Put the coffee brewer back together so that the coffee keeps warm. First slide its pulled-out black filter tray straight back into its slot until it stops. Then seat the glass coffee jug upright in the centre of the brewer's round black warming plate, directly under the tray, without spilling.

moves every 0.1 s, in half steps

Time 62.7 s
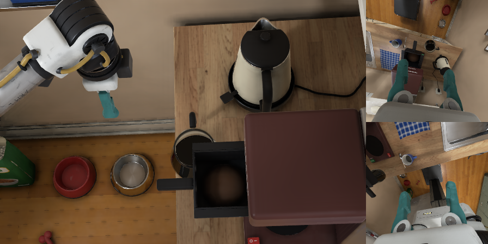C569 R492749237499600500503500400072e438703179 L454715346500600501495499600072e396691301

R497498497 L497498497
L496500496
L494504497501506501500
L490512496502514504500
L486524498500522508500
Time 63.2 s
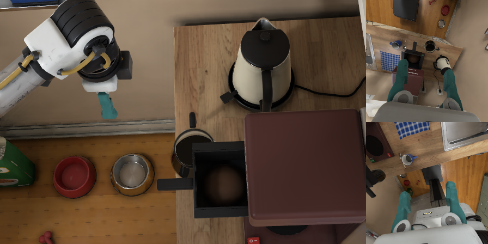C569 R493749238499600499503500400072e438703179 L454716346499600501499499600072e395691301

L480536498501532511500
L474548499501540514500e496492478
L466560499501548517500e497490470
L458572505500556518500e496490472
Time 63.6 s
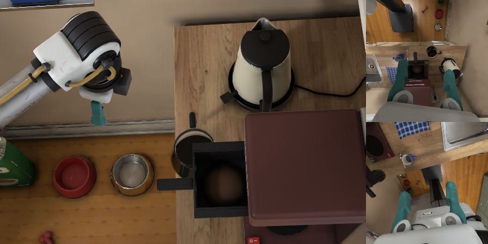C569 R493749238499600499503499400072e438703179 L449726347489599503527500596072e394690297

L454586515500564518500e496492478
L451604531502574518500e496492480
L453618549511586515500e498496485
L465618563519592512500e498498490
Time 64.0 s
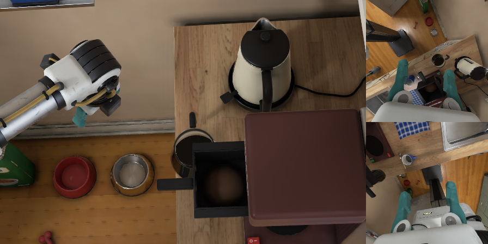C569 R492749237499600499503500400072e438703179 L440747353481597513570505571072e393688293

L482612565526596507500e498500496
L502600558530600503500e499500501
L518590546530602500500e500500503
L534580528531602496500e500502506
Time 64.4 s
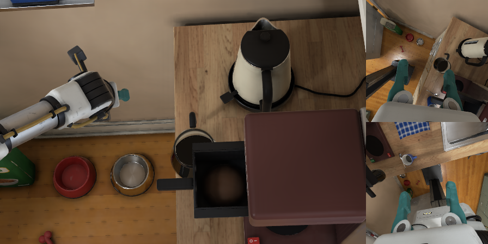C569 R492749238499600500503500400072e438703179 L440769366495592539599501510072e393689294

L548570506529602491500e500502508
L560560481528600487500e501502511
L567552458526598483500e502504513
L566542438524592479500
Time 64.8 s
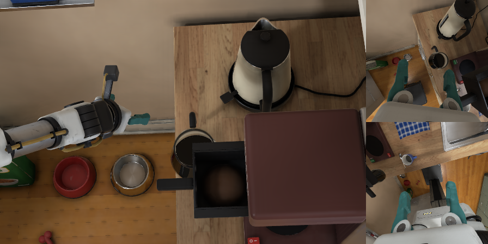C569 R492749238499600500503500400072e438703179 L450782366527584547587500450072e393689297

L564532420521586476500
L555520409517578472500
L546512404513570471500
L536504406510562471500
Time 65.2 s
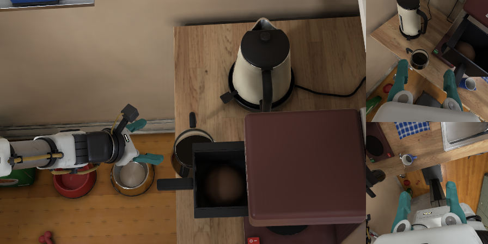C569 R493749237499600500503500400072e438703179 L464788347566569528540499408072e393691299

L527498414506552473500e504506517
L517494424503542476500e505506512
L512494436502532480500e503506511
L506494454501522484500e501504511
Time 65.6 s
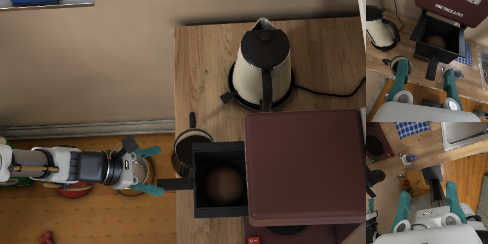C569 R493749238499600499503500400072e438703179 L468788332582557508510499401072e394691301

L503494473501514490500
L501496487
L500498494499502499500
hold
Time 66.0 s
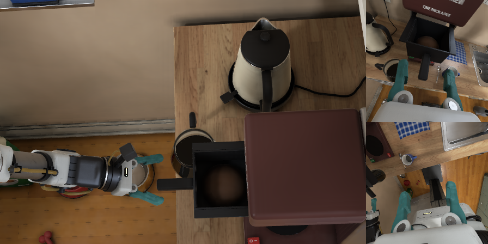C569 R492749237499600499503500400072e438703179 L468788328584553503504499400072e394692302

hold
L497496497
hold
L497498497500500500473
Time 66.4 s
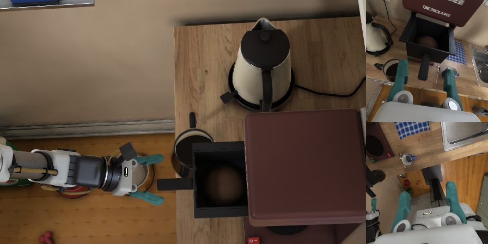C569 R493749238499600499503500400072e438703179 L468787328584553503504499400072e394692302

L500502497
L501506499500500497500
L504510498
L506514500501500496500
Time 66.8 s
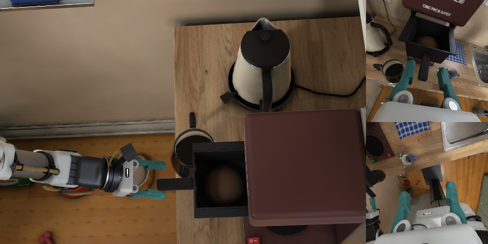C569 R492749237499600500503500400072e438703179 L469789328585553503504498400045e394693305

L508518500501500496500
L510520498500500494500
L510520498500500494500
L510522498501500496500
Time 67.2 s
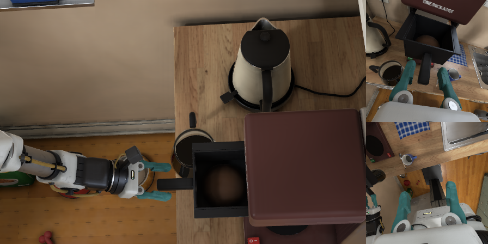C569 R493749238499600500503500400072e438703179 L471793329587550502504498400045e395697312

L508522497501500496500
L507520498501500496500
L506516500501500496500
L504512498
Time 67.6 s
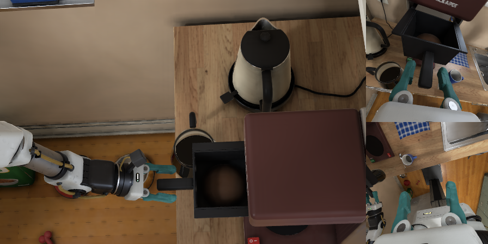C569 R493749238499600500503500400072e438703179 L473797329588547503504499400045e397702319

L503506497500498497500
L500502497
hold
L497498497
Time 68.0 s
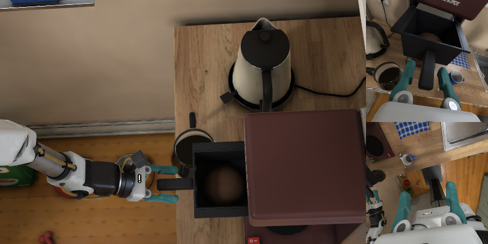C569 R493749238499600500503500400072e438703179 L474799329589546503504499400045e397704320

hold
hold
hold
hold
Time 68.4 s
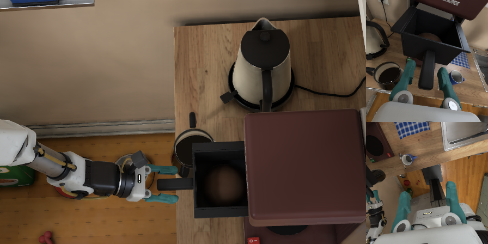C569 R492749238499600499503500400072e438703179 L474799329589546503504499400045e397704320

L496496496
hold
hold
hold
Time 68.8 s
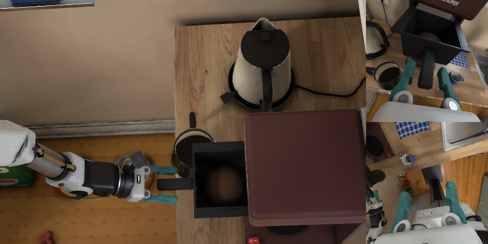C569 R492749237499600500503500400072e438703179 L474799329589546503504499400045e397703320

L497498500500500500474
hold
L497498500
hold
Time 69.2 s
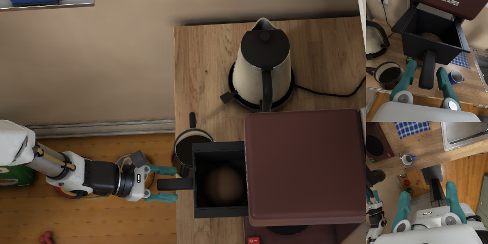C569 R493749238499600499503500400072e438703179 L474799329589546503504499400031e397704320

hold
L497498500500500500492
hold
hold
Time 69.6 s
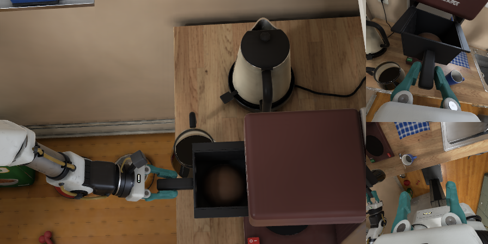C569 R493749237499600500503500400072e438703179 L474799329589546503504499400023e397704320

hold
L500498500
L503498500
L507498501
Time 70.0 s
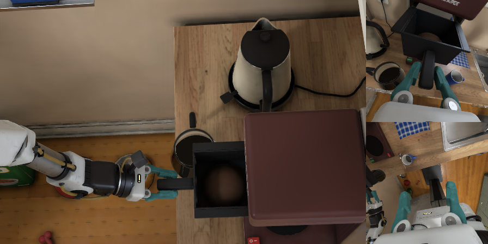C569 R492749237499600500503500400072e438703179 L474799329589546503504499400023e397704320

L511498502
L514498502
L519496503
L521496503
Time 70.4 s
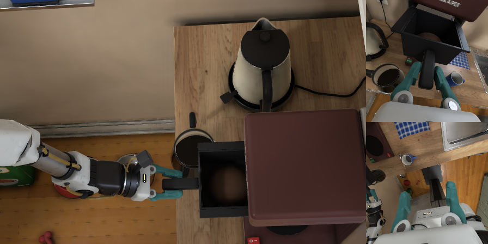C569 R493749237499600500503500400072e438703179 L477799329589546503504499400023e399704321

L523496502
L524496503
L526494501
L526494501
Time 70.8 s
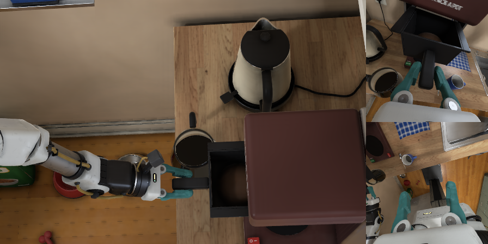C569 R492749237499600500503500400072e438703179 L483799329589546503504499400023e402705321

L528496501
L527496503e509510508
L527496503
L527496503
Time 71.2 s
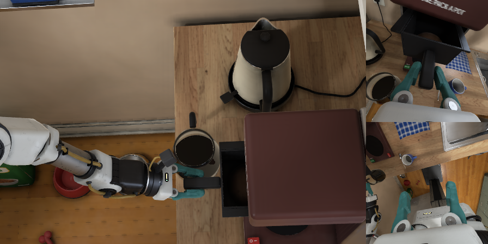C569 R492749237499600500503500400072e438703179 L489799329589546503504499400023e404707322

L527496503
L528496501
L528496501
L528496501
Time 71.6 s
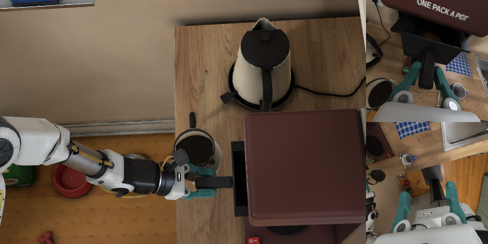C569 R493749237499600500503500400072e438703179 L495799330589546503504499400023e407709323

L526496501
L524498500
L524498500
L521498500
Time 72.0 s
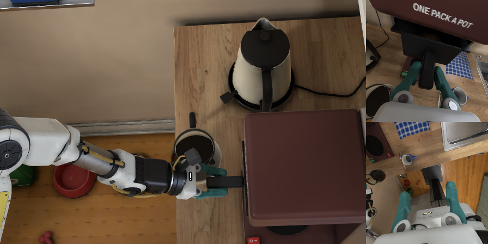C569 R492749237499600500503500400072e438703179 L501799330589546503504499400023e411710323

L516498501
L513498501
L510498501
L508498500
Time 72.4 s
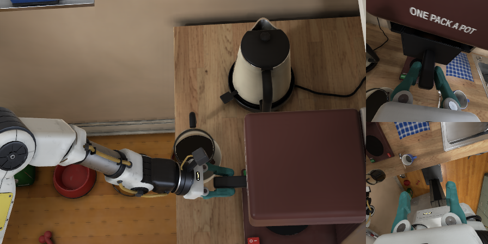C569 R492749237499600500503500400072e438703179 L504799330589546503504499400023e412711323

L506498500
L503498500
hold
hold
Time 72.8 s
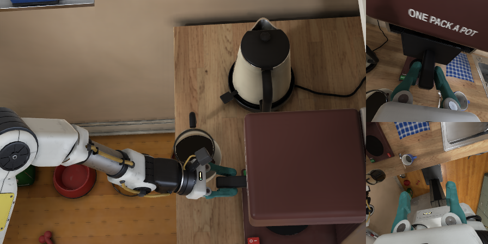C569 R493749237499600500503500400072e438703179 L505799330589546503504499400023e413712323

L501498501
L506498500
L508498500
L510496498
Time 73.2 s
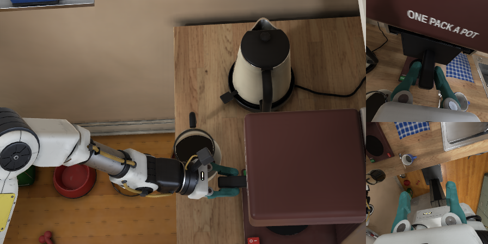C569 R492749237499600500503500400072e438703179 L506799330589546503504499400023e414712323

L513496498
L513498498
L510496498
L507496498
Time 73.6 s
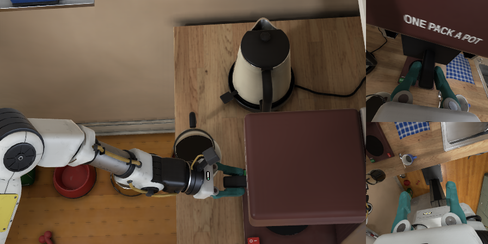C569 R493749237499600500503500400072e438703179 L509799330589546503504499400023e415713323

hold
hold
L499496499
hold
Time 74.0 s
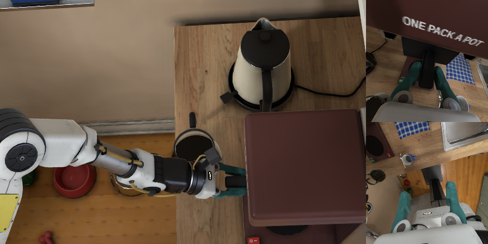C569 R493749238499600499503500400072e438703179 L510799330589546503504499400023e416713323

hold
L501498499
L504498498
L507496498
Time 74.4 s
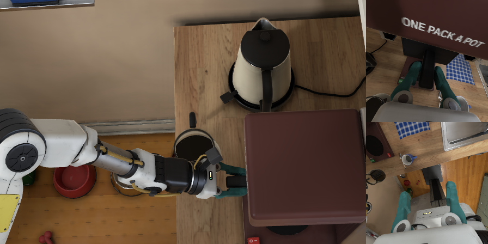C569 R492749237499600500503500400072e438703179 L510799330589546503504499400023e416713323

L507496498
hold
L500496497
hold
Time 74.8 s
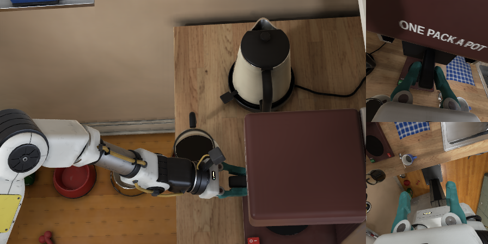C569 R493749238499600499503500400072e438703179 L511799330589546503504499400023e416714323

hold
L501496499
L504496498
L507496498
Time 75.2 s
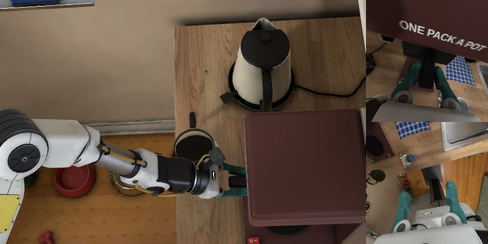C569 R492749237499600500503500400072e438703179 L511799330589546503504499400023e417714323

L511496499
hold
hold
hold
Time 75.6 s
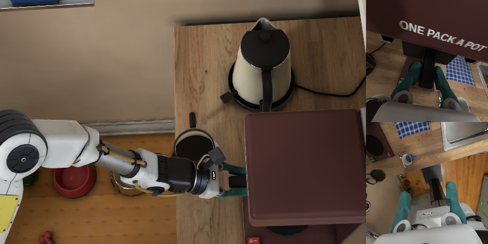C569 R492749237499600500503500400072e438703179 L511799330589546503504499400023e417714323

L507496498501500499521
L504496498
L503496500e493504507
Le496506507
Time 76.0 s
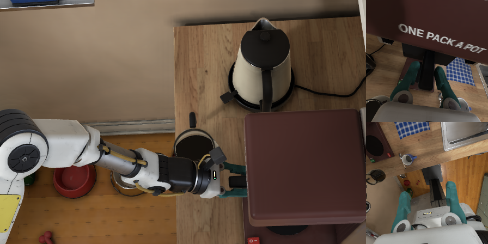C569 R493749237499600499503500400072e438703179 L512799331589546503504499400040e417714323

L497498497
hold
hold
hold
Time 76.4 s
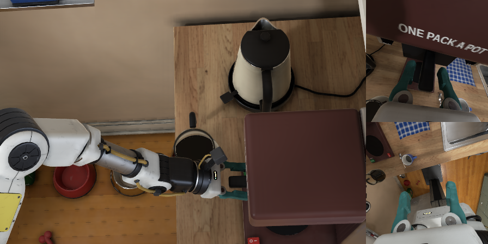C569 R492749237499600499503500400072e438703179 L512799331589546503504499400044e416714323

hold
hold
hold
hold
